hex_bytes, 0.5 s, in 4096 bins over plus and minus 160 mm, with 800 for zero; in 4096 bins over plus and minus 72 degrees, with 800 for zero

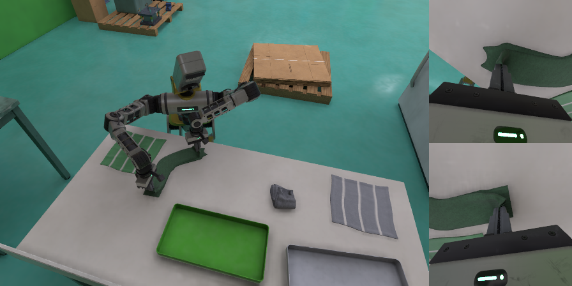R -303 987 620, 0 100 1, -22 0 -97, 2. L -94 986 862, -1 100 0, -93 0 -36, 2. Base. Camera 1822, 0 74 68, 100 0 0

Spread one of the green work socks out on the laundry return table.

84881E85D7FA7FD8025C283C7D68618088078015C6800800800
